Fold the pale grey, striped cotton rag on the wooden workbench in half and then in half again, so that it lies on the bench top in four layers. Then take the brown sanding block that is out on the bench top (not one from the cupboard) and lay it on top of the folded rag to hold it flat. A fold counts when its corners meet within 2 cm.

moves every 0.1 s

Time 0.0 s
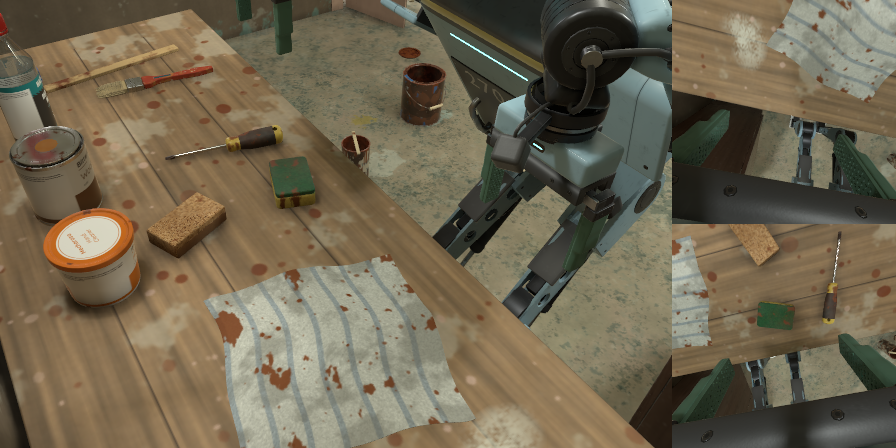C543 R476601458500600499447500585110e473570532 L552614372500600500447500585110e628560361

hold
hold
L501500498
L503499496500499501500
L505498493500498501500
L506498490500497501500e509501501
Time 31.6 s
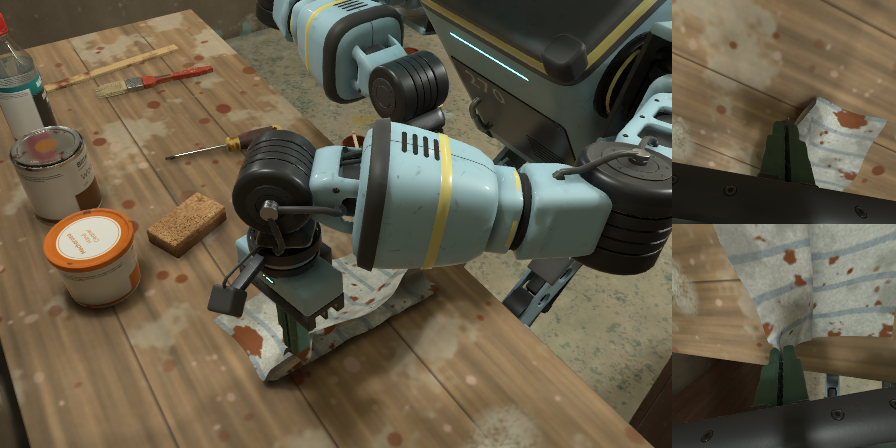C543 R533646396519594473438533571002e485595479 L490642357504600495433507574002e565595360

R513483474491507490500 L491494490499509499500
R511488479493506492500 L494496493500507500500
R508493485495504495500 L496497495500505500500
R505497492497502497500 L498498497
hold
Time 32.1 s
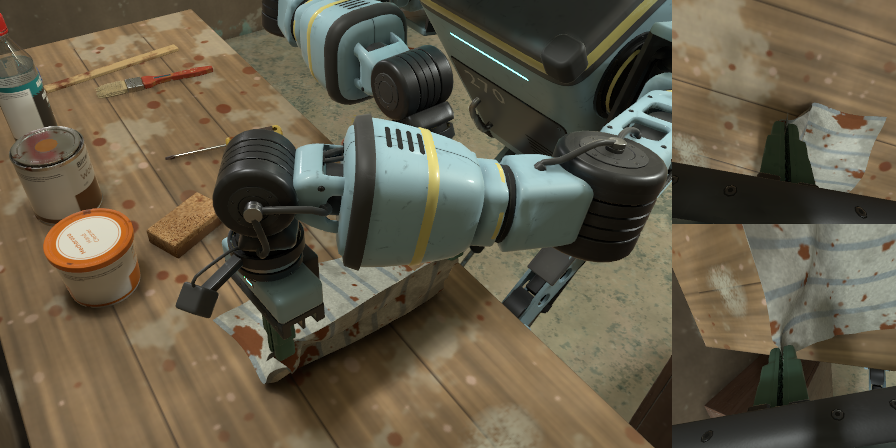C543 R538640387527588461449548572002e486597476 L487639353504600494442507581002e561595363

hold
R500500501
hold
hold
hold
R495500507501501501500e496495507 L494500508499501499500
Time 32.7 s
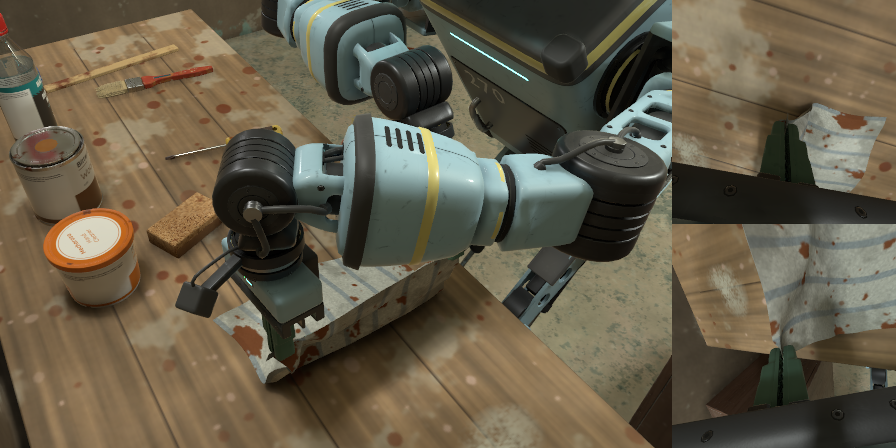C543 R538640387527588461450548572002e486597477 L487639353504600494442507581002e561595363

R489500515e490492513 L488500517497502498500
R483500524502501502500e485494519 L481500527495502496500e478495523
R480501530503501502500e482496523 L478501532494501496500e472495529
R478503533504500502500 L476503534493501496500e469499534
R477508534505500502500 L477508533493501497500e470504534
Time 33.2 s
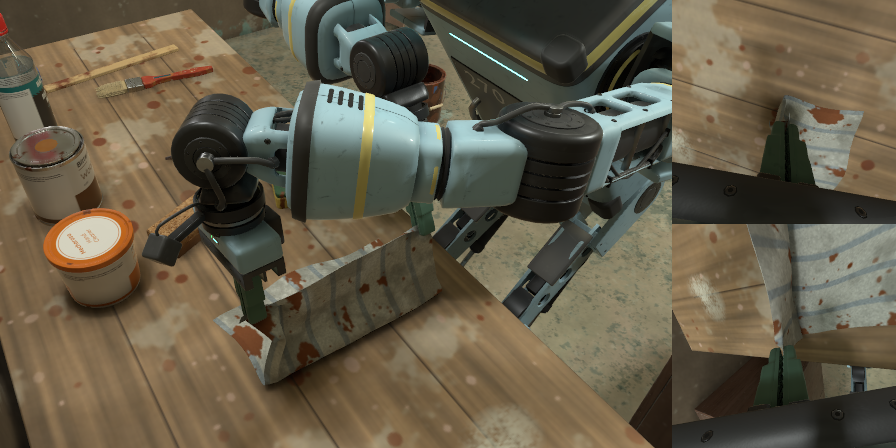C543 R529641400524590464449543574002e478594487 L477640368510598485445518582002e549593375

R479515531504500502500 L478514531493501499500e476506530
R481522529504500502500 L480521528493501501500
R483527525504500502500 L482527524494501502500
R485530521503500502500 L485530521495502503500
R490526516502500502500 L489526516496502503500
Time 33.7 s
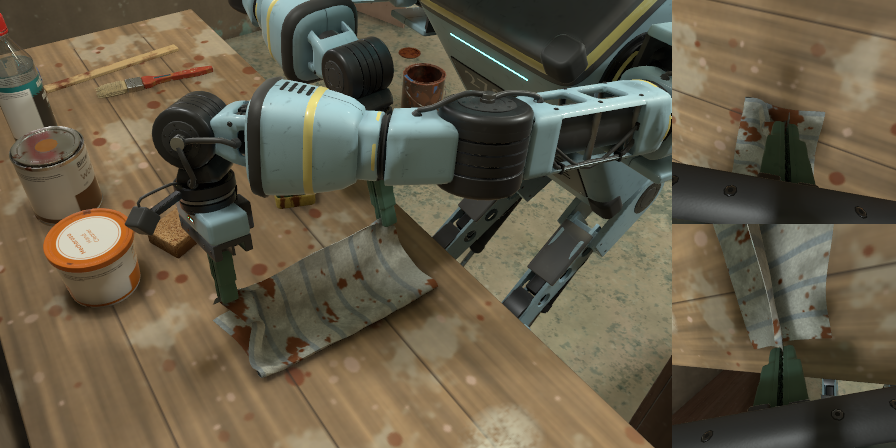C543 R519653415520593470448536577002e471599499 L467652382509596473447527580002e539599388

R494519511502500502500 L493518510497501502500
R497510505 L496510506498501501500
hold
R500500500
hold
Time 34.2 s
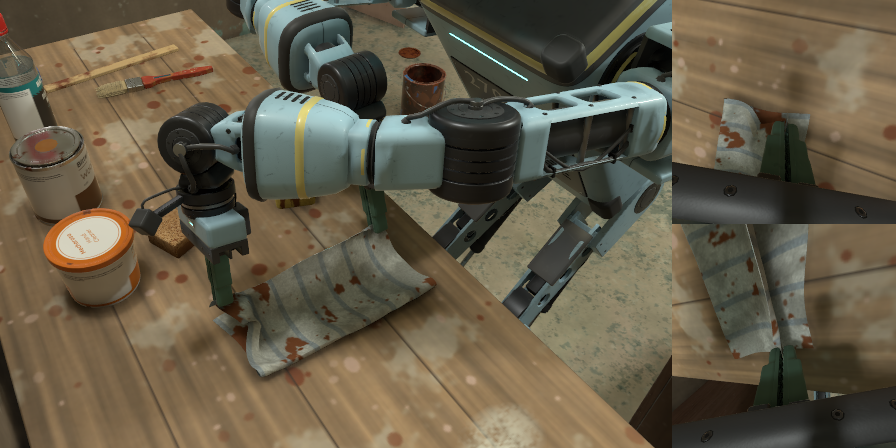C543 R517658418519594471447534578002e470601501 L465658385506595470447529580002e538602390

R501499499 L501499499
R503493495499500499500 L503493495501499499500
R507486490499500498500 L507486489501499498500
R511479485498500498500 L512478483502498496500
R514474480497500498500 L515474479502498495500
